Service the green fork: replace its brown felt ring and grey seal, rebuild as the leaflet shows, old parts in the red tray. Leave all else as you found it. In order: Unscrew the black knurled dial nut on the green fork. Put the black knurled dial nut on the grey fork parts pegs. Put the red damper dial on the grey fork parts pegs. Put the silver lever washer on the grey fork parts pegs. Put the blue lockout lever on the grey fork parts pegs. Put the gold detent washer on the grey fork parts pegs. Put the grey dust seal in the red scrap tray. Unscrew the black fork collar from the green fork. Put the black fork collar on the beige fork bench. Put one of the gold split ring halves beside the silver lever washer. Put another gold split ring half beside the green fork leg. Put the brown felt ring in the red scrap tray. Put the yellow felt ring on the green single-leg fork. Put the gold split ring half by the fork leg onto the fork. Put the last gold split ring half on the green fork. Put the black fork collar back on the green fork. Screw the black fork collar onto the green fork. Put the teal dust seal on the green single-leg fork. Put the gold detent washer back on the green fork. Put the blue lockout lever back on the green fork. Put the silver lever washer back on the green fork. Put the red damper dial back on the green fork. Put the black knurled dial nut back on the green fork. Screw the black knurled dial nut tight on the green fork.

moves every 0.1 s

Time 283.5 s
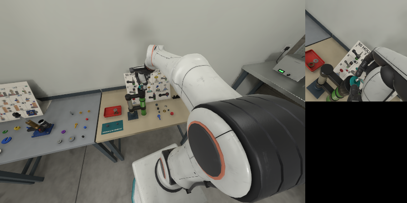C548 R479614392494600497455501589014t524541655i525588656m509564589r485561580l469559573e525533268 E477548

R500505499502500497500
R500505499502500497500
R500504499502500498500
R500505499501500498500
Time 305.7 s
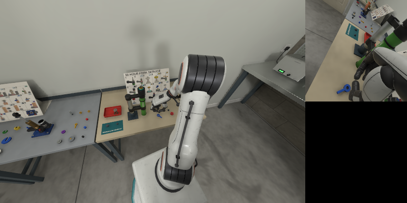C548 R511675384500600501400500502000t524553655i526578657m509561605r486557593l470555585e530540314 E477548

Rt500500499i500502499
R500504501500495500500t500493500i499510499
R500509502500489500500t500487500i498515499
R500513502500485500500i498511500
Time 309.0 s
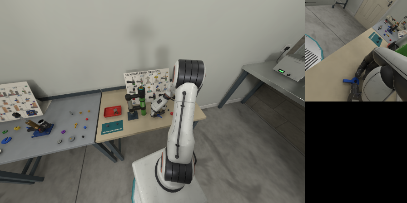C548 R511691385500600500409500458008t524545654i525586656m509562605r486557593l470555584e530552334 E477548

Ri500500499r500500496l501500496
Rt500504499i500497499m500500495r500500496l501500496
Ri500496499m500500495r500500496l501501496
Rt500505499m500500496r500501496
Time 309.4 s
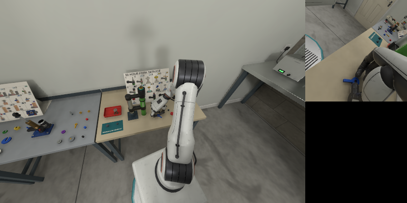C548 R511691385500600500409500458007t524545654i525585656m509562598r486557587l470556579e530552334 E477548

Ri501495499m500500496r500501496l500501497
Rt501506498i501494498m500500496r500501496l500501497
Rt501507498m500500496r500501496l500501497
Rm500500496r500501496l500501497
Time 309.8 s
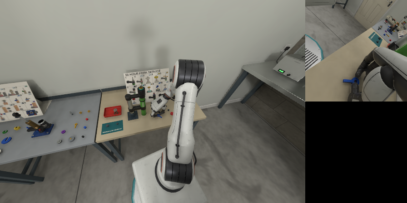C548 R511691385500600500409500458007t524545654i525585656m509562593r486559582l470558575e530552334 E477548

hold
R500500499m500501497r499502498l500501498
R500499499
hold
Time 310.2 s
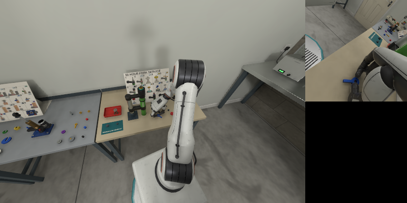C548 R511691385500600500409500458007t524546655i525585656m509563589r486560580l469559573e530552334 E477548

R500498499
R500497499
R500496500
hold
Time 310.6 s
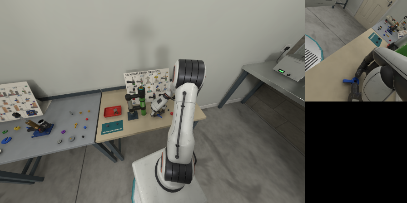C548 R511690385500600500409500458007t524546655i525585656m509563589r486561580l469559572e530552333 E477548

hold
R500499499
hold
R500497499
R500488499
R500476499500502500500
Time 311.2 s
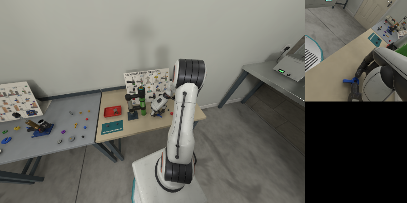C548 R511688385500600500409500458007t524546655i525585656m509563589r486561580l469559572e530551332 E477548

R500461499500504500500
R501451499500506500500
R501446499500508500500
R500444499500509500500
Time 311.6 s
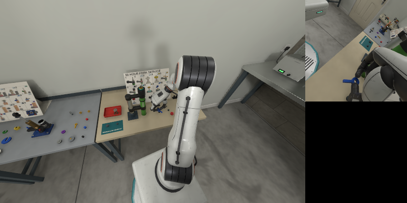C548 R511668385500600501406500466007t524546655i525585656m509563589r486561580l469559572e529542319 E477548

R500446499499509500500
R500446499499510500500
R499445500499510500500
R497444500499510500500
